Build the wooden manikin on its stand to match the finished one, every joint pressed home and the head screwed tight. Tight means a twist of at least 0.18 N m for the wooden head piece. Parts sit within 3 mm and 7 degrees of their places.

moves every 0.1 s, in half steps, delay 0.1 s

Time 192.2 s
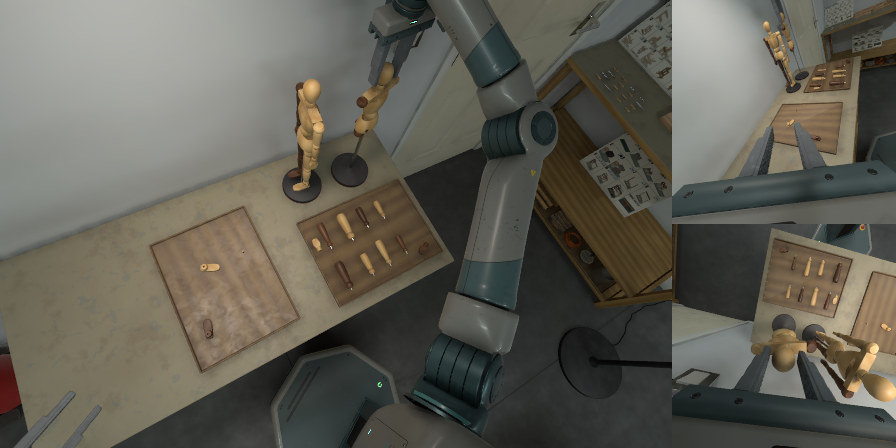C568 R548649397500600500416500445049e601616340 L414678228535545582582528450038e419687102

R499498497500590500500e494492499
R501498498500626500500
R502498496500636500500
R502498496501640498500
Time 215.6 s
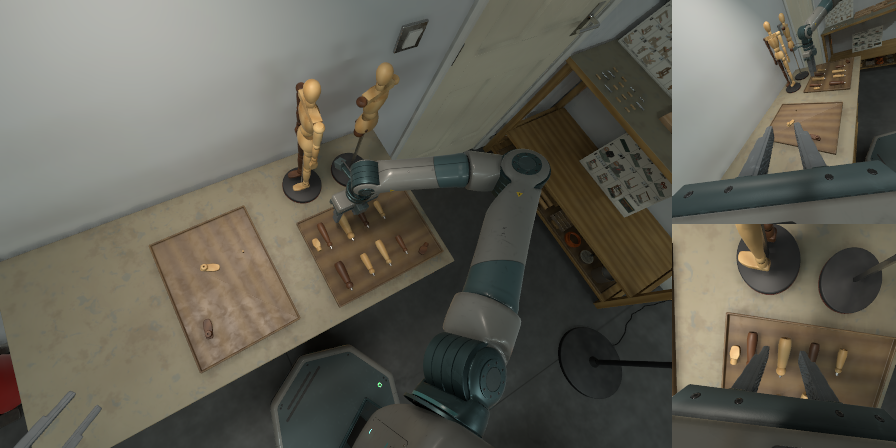C568 R540742347498600504588500548054e623649337 L414678228535545582582528450038e420687103

hold
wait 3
R502498501
hold
hold
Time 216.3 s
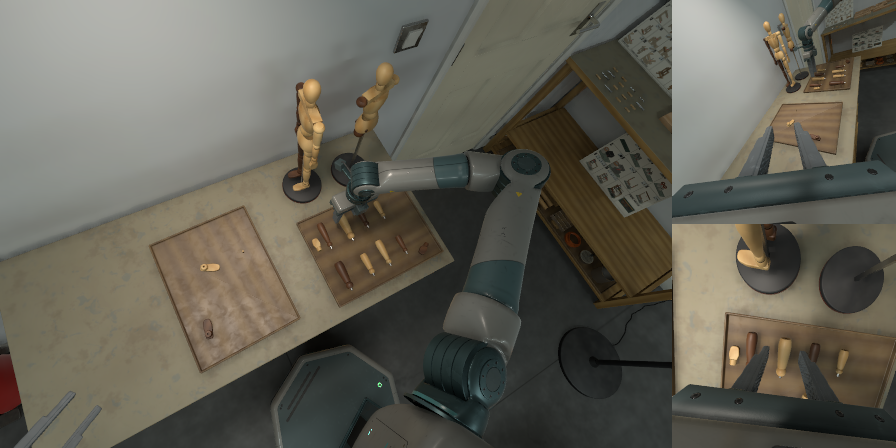C568 R540742347498600504588500548054e623650337 L414678228535545582582528450038e420687103

hold
R501506498502498501494
R503518499
R503534497
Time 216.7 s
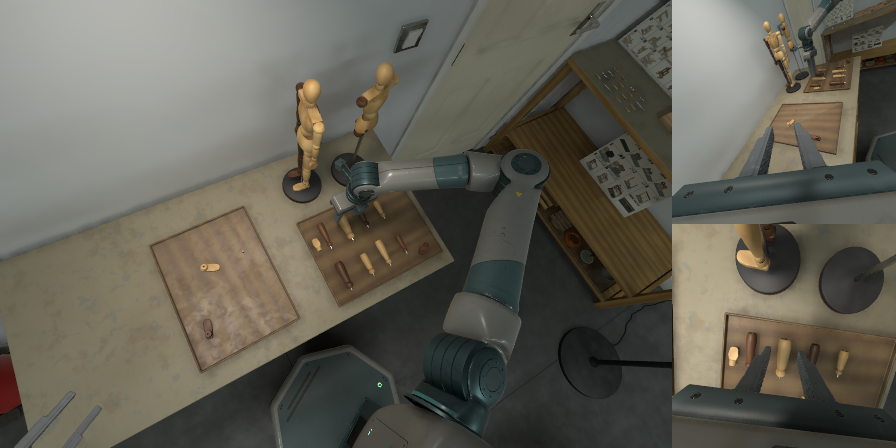C568 R540743347497600505588500548048e623650337 L414678228535545582582528450038e420687103

R503548499
R501552498e481508509 Le499500502
R500546500
R501534498
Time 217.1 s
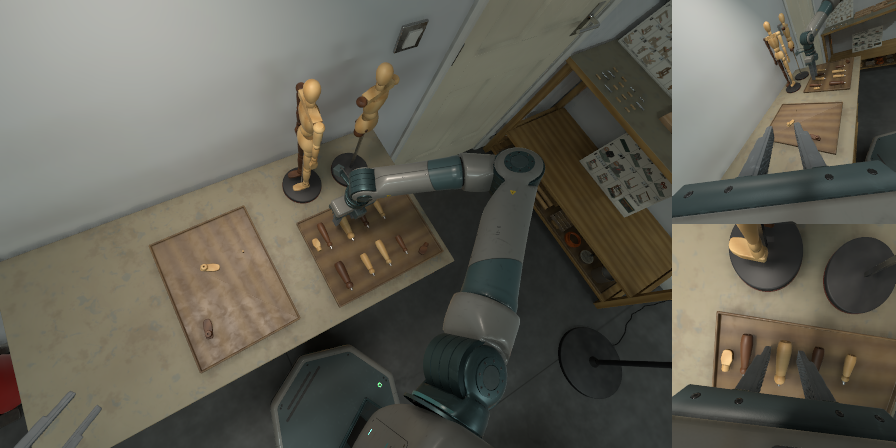C568 R540751347497600505588500548048e621650338 L414678228535545582582528450038e420687102

R501522498
hold
hold
hold
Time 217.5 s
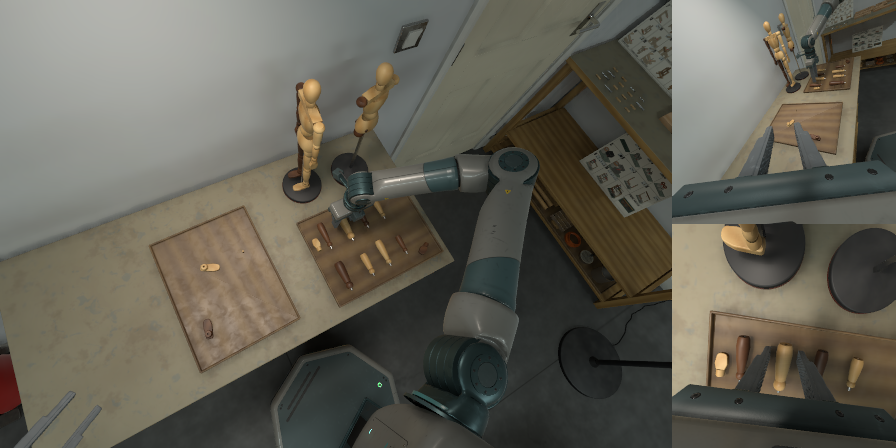C568 R540755347497600505588500548048e619651339 L414678228535545582582528450038e419686102

R503498499
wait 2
R501498498500500500460
R501498498500500500460
R501498498500500500460
R501498498500500500490
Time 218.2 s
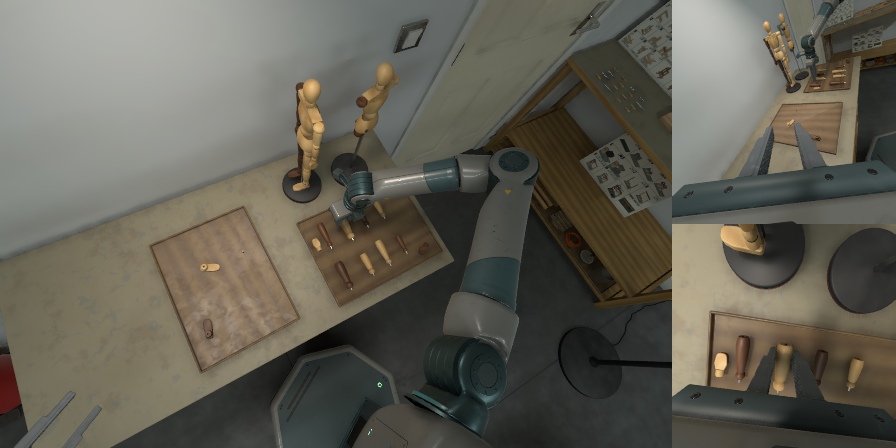C568 R540755347497600505588500548027e620651339 L414678228535545582582528450038e419686102

R501498498500500500490
R501498498500500500490
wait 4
R501488498
R503476499
R500452500
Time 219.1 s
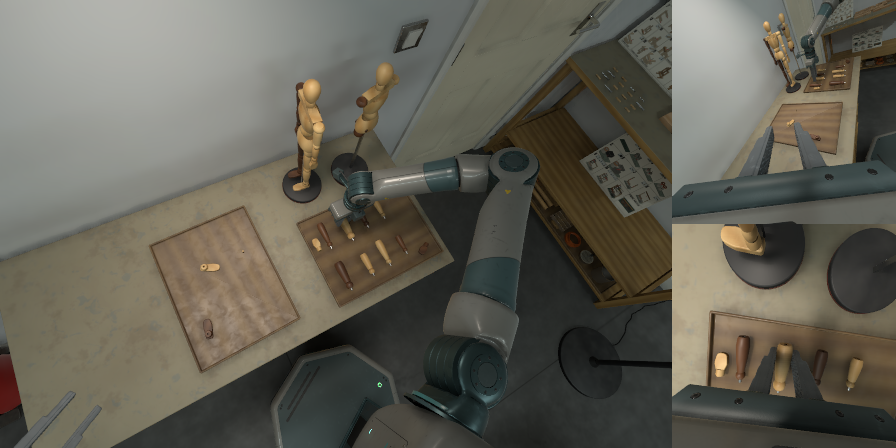C568 R540754347497600505588500548027e620651339 L414678228535545582582528450038e419686102

R499430502501498503500
R500412504503492508500
R502404510505482515500
R510408522509470525500
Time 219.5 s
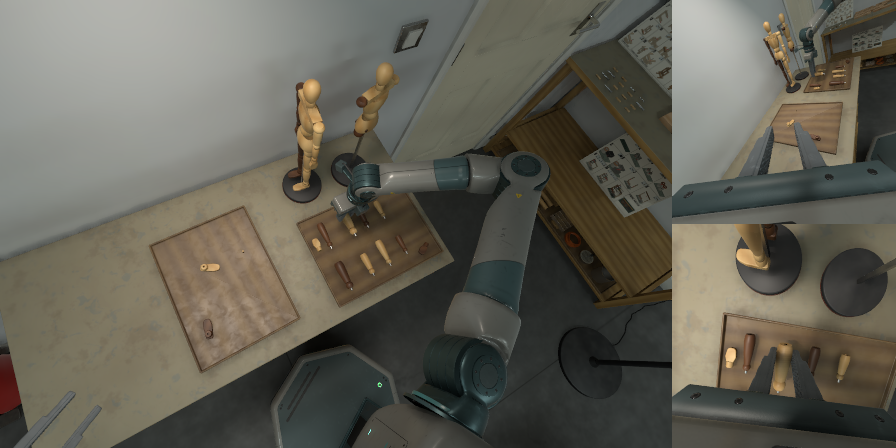C568 R540743348494600506586502551027e624651337 L414678228535545582582528450038e419686102

R517420536513458536500
R527430553518452545500
R536436568522450551500
R548440581525452554500
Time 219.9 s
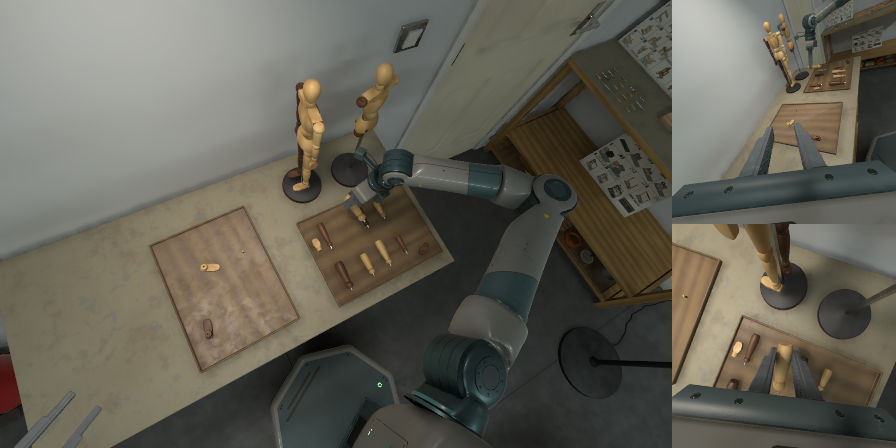C568 R543729355472596508570514570027e641656327 L414678228535545582582528450038e419687102

R554444588527456555500e583560407
R559450592528460557500e560568419
R561456596530464558500e540580432
R560460595533468560500e518592447
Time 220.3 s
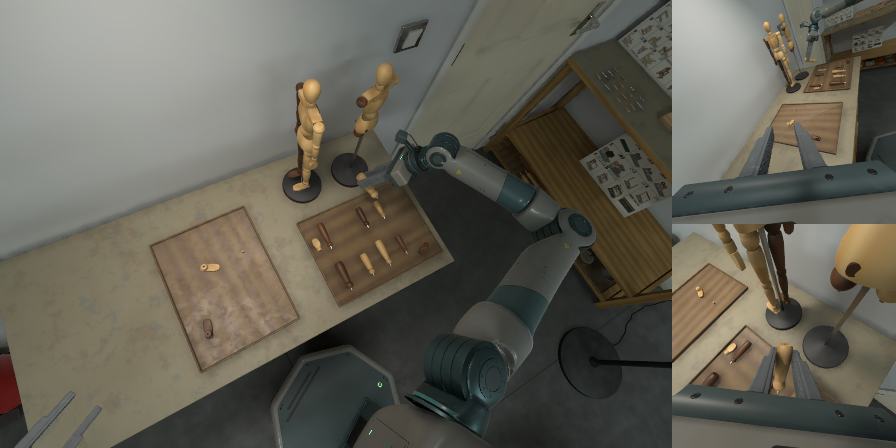C568 R551720370441580509543522587027e656665311 L414678228535545582582528450038e420686102

R559462592536472563500e496604464
R551466585537476566500e474612480
R544468580536480568500e453614497
R530470573536484568500e432614512
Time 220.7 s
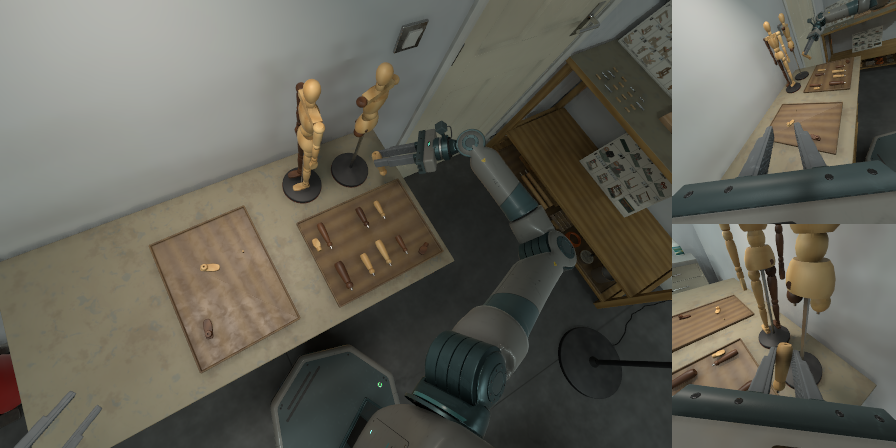C568 R561715386415551509520517596027e657682304 L414678228535545582582528450038e419686103

R518472566536488568500e416608525
R497476553532492562500e409594531
R478478543526496552500
R459482530517500536500
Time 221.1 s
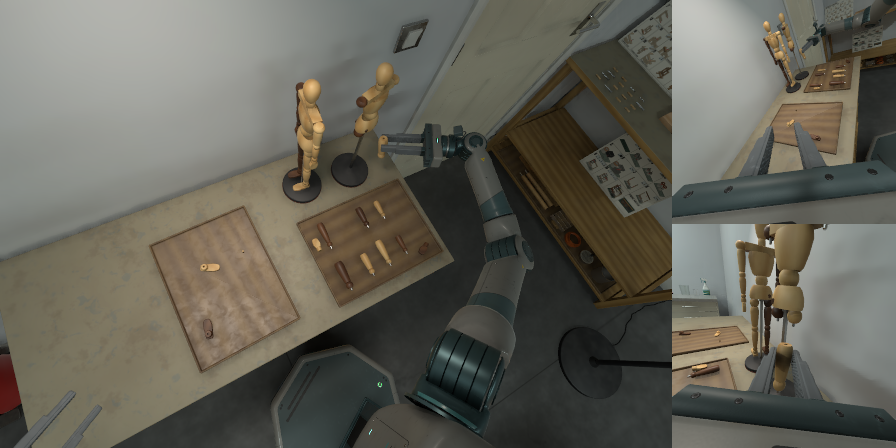C568 R563711397401513508509505600027e645700307 L414678229535545582582528450038e419687103

R446488520510500522500
R445492511
R454494506
R466494503
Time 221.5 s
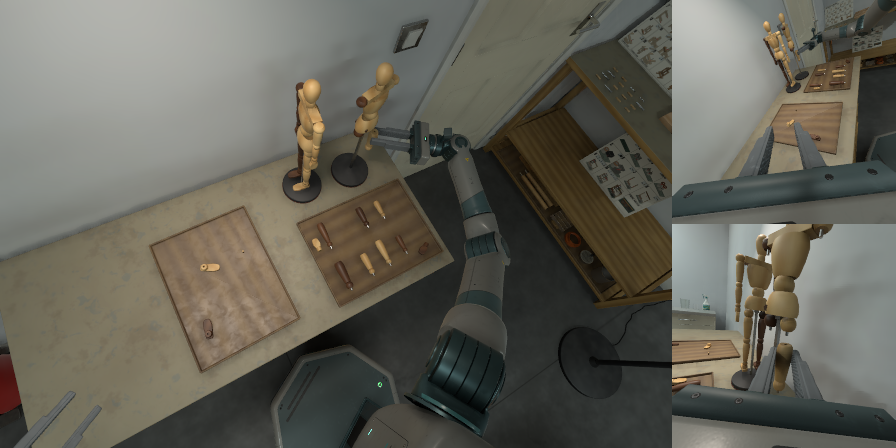C568 R554709401400500508508500600027e634707311 L414678228535545582582528450038e419687102

R478496500
R487496499
hold
hold
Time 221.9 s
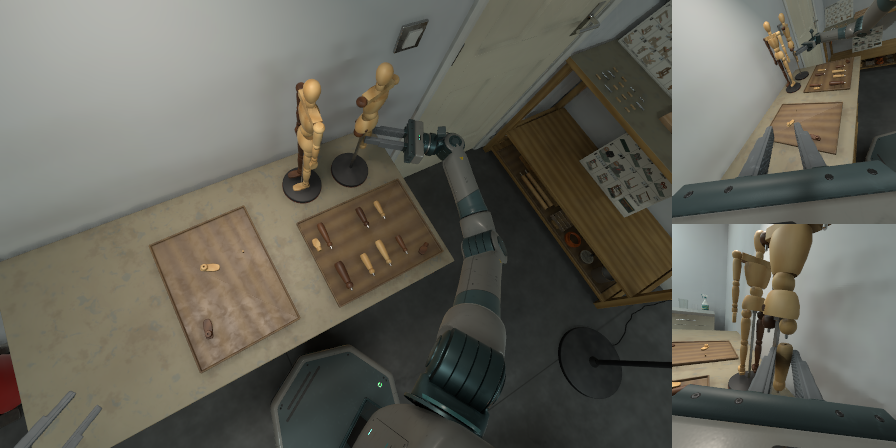C568 R550709401400500508508500600027e632707312 L414678228535545582582528450038e419687102

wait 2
R502494496502500501500
R502492496
R502488496
R502488496501500503500
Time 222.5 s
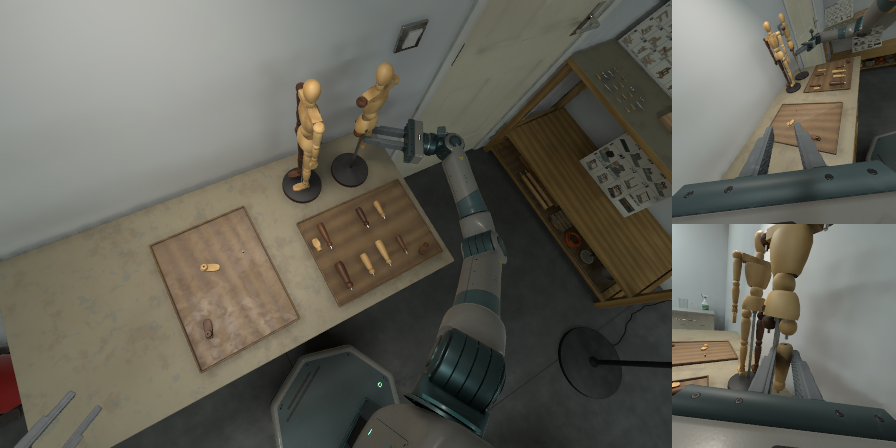C568 R550709401400500508508499600027e632708312 L414678228535545582582528450038e419687102

R502486496
R502488496
R502488496
R502488496
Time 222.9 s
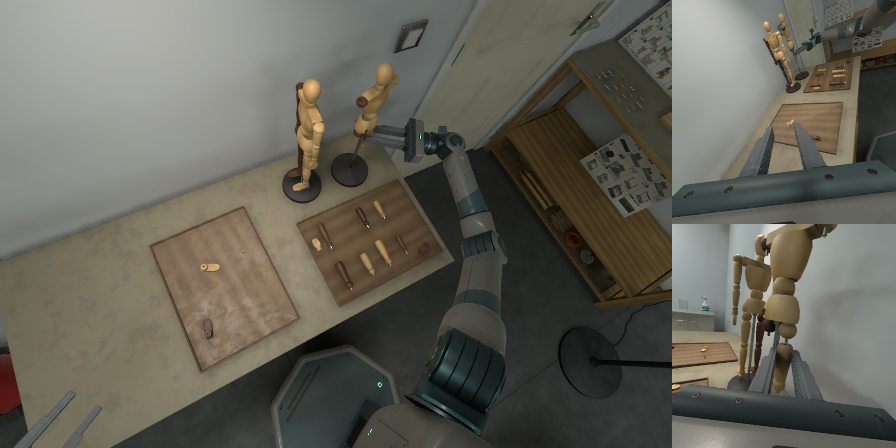C568 R550707401400499508508499600027e632708312 L414678228535545582582528450038e419687103

R502488496
R502488496
R501488498
R501486498
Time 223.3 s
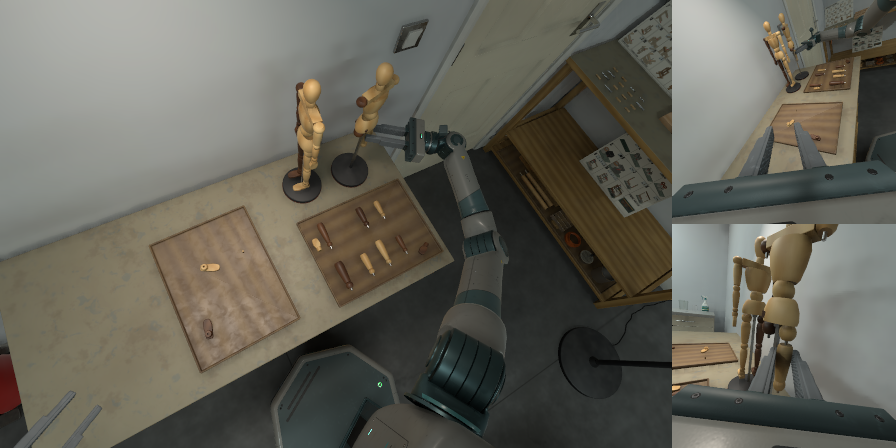C568 R550706401400499508508499600027e633707312 L414678229535545582582528450038e419687102

R502492496
R502494496
R502494496
R502490496
hold
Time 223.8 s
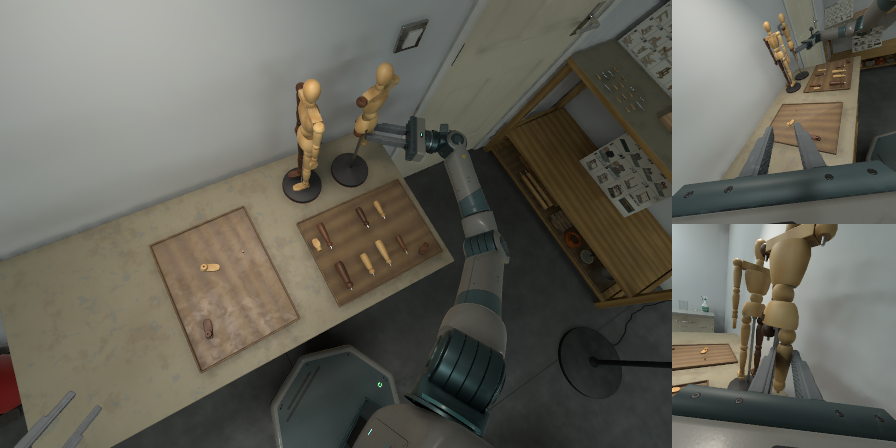C568 R550705401400499508508499600027e633707312 L414678228535545582582528450038e419687102

R502490496
R502490496
hold
R502492496
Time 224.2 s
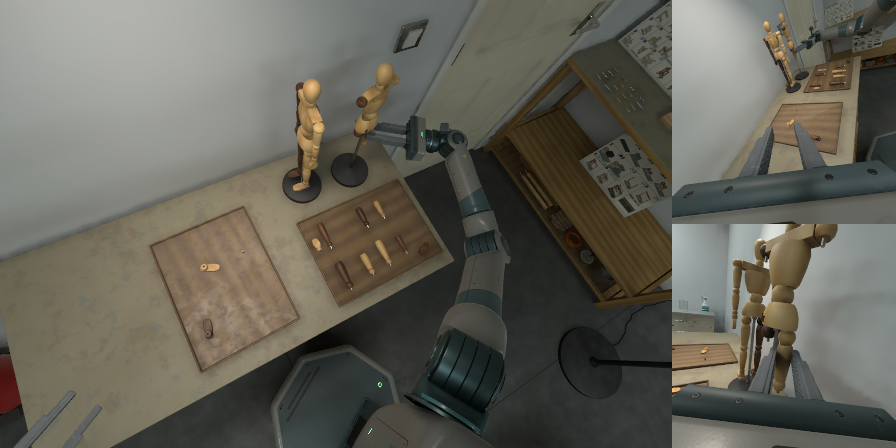C568 R550704401400499508508499600027e634706312 L414678229535545582582528450038e419687102

hold
hold
R502492496501500503509
hold
R502494496500500500509
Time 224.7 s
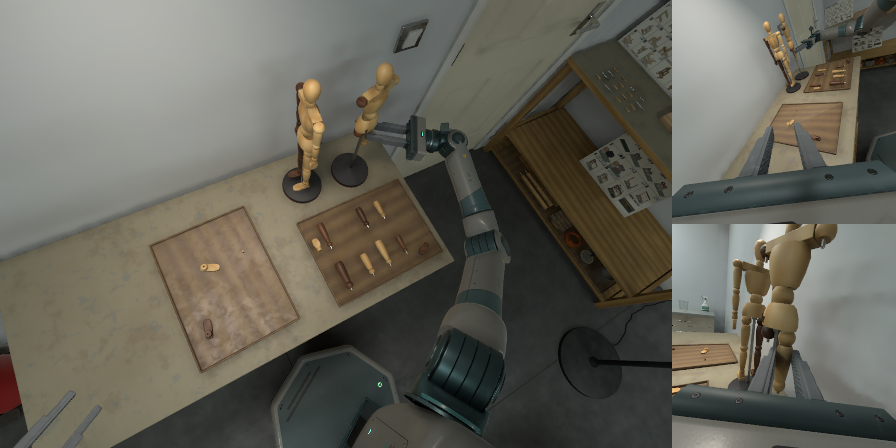C568 R550704401400499508508499600028e634706312 L414678229535545582582528450038e419686102

R502494496500500500500
R502496496500500500509
R502498496
R502500496
R500502496
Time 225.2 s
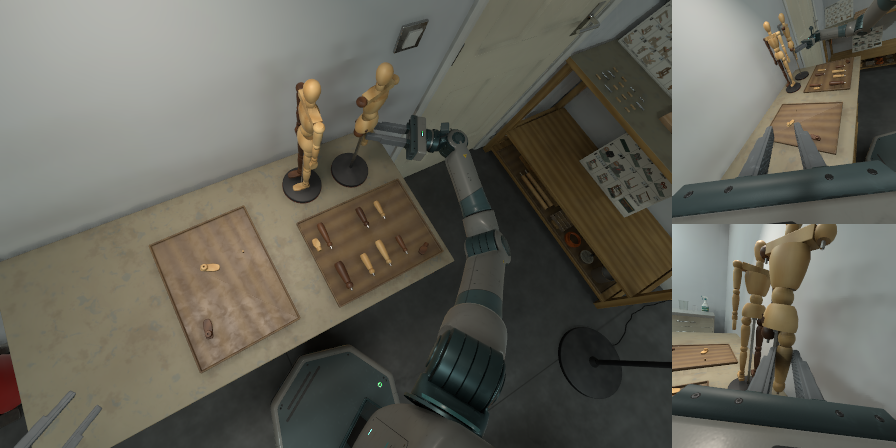C568 R550704401400499508508499600028e634706312 L414678228535545582582528450038e419687102

hold
hold
R503502497500500500515
R509502495501500498514
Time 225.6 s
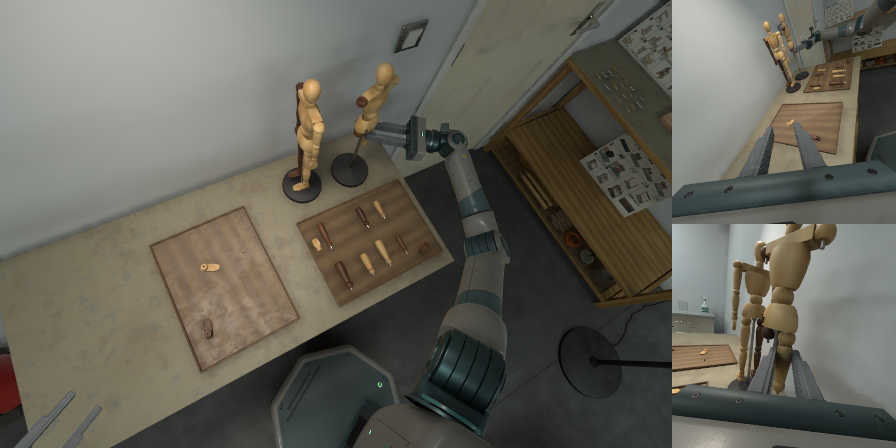C568 R550704401400498509509499600028e634706312 L414678228535545582582528450038e419687103

R525500493
R544498488
R568500479502498494500
R582506465507494488500
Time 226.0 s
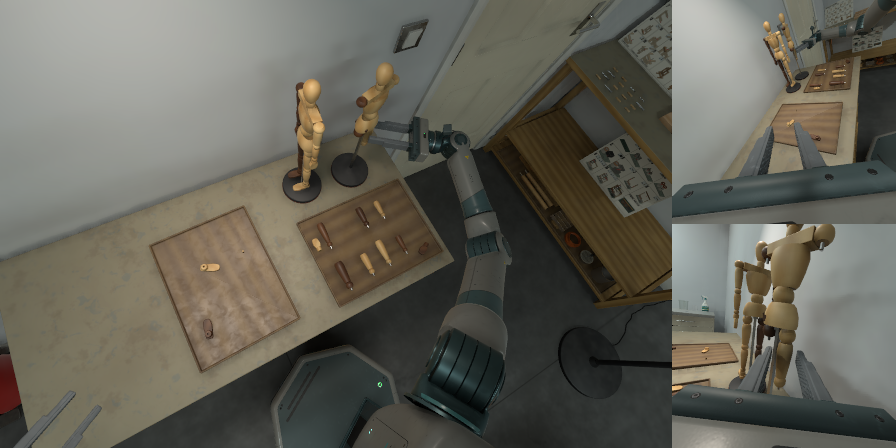C568 R554704400400499509509499600043e635706311 L414678229535545582582528450038e419687103

R573510440515490474500
R553516416521484461500
R516520392526476450500e572456454
R484522378525472446500e563456459
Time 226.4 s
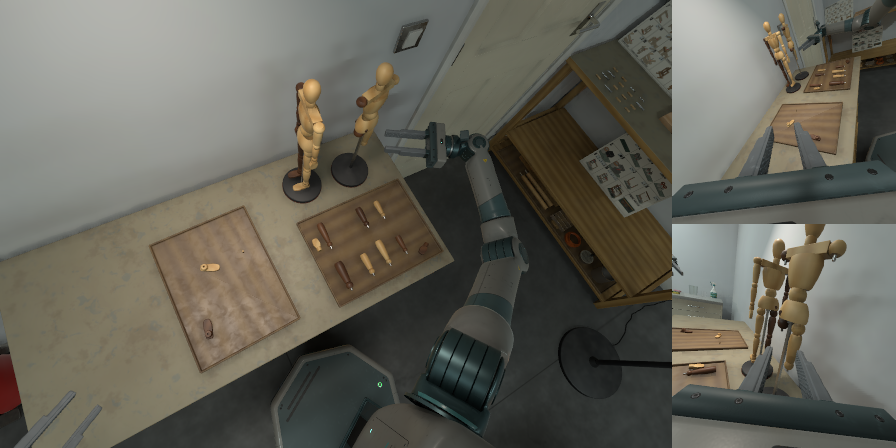C568 R566707392401511505504491600042e645702305 L414678229535545582582528450038e419687102

R456520373525470447500e552454470
R440520375524468449500e541450485
R428514378520468454500e530444502
R419508383518468458500e515440521
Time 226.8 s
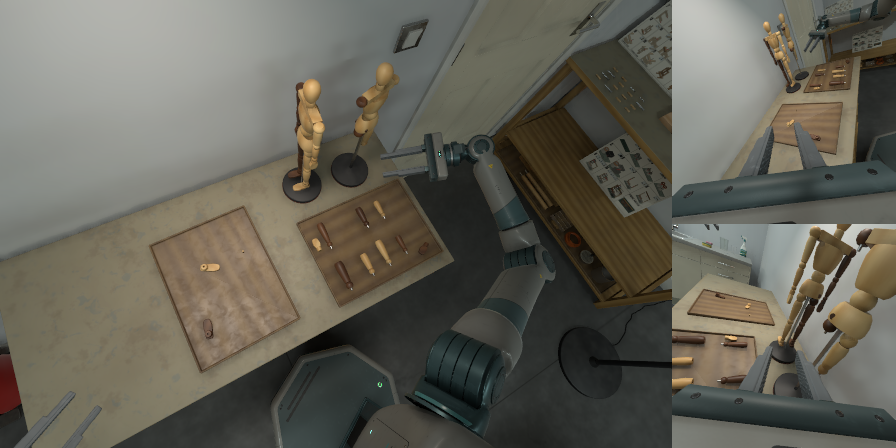C568 R561711372409541493483478596042e655694299 L414678228535545582582528450038e419687103

R413500387515468461500e501436539
R409496392514468462500e486432557
R405494397510468465500e471426574
R401492401510468467500e453418589
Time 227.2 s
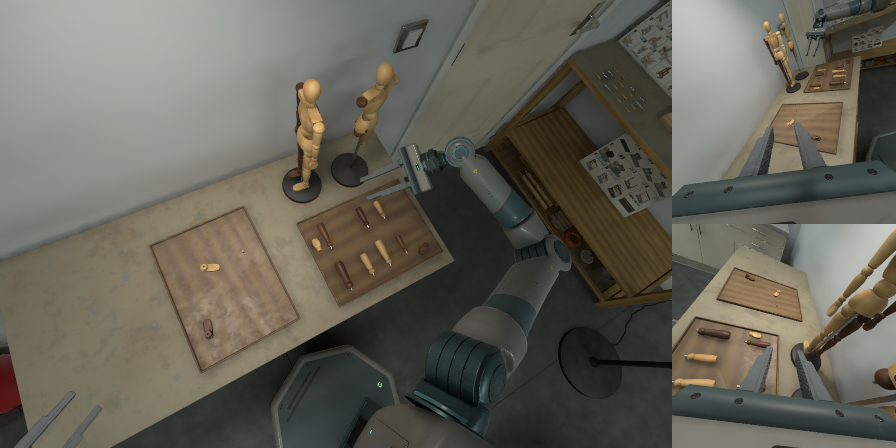C568 R548712354424562483461476589042e656684304 L414678228535545582582528450038e419686103

R397486406507468468500e435406603
R394482412507468468500
R394480416506470470500
R393480420505470472500
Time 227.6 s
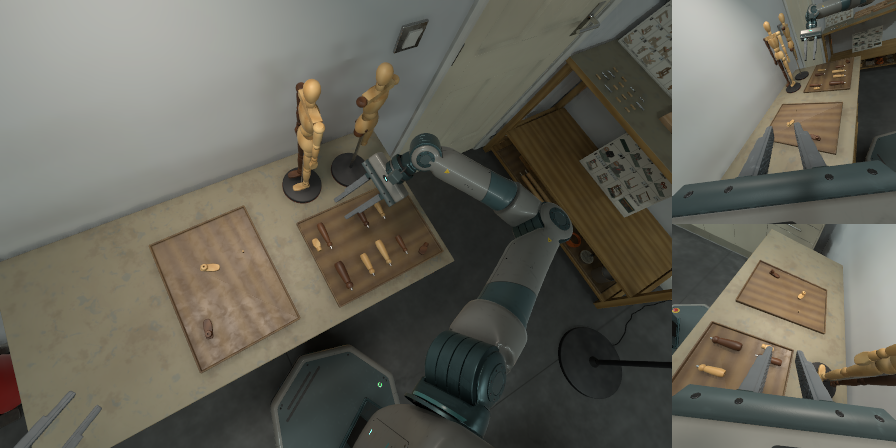C568 R531710338441577474441481578042e647669320 L414678228535545582582528450038e419686103

R393482420505470474500
R393482424505470474500
R395484429502470475500e328396577
R401486436501472477500
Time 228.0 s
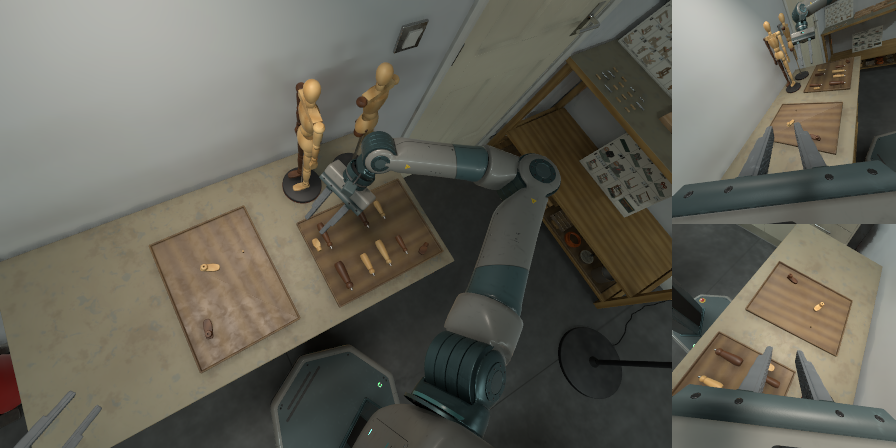C568 R513707325460586469425490566042e624647337 L414678228535545582582528450038e420686102

R421488447501478483500
R444490459501484487500
R469492476501490494500
hold
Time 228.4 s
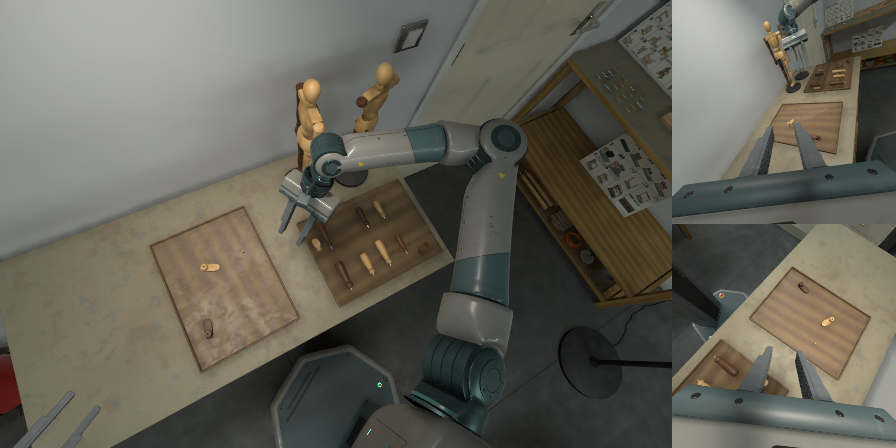C568 R498706315476591465416499555042e599635344 L414678228535545582582528450038e419686102

hold
hold
hold
B500499500
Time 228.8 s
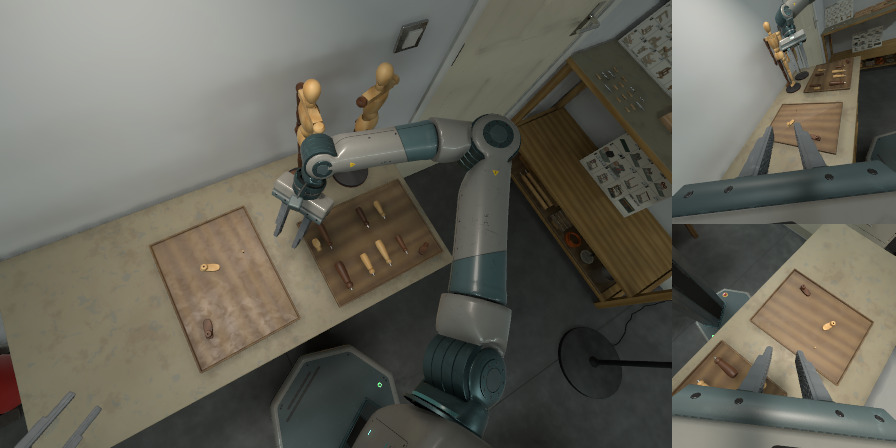C568 R496705314478591464415500553042e596634345 L414678228535545582582528450038e420686102

B497494498
B491484496
B485472494
B480461491
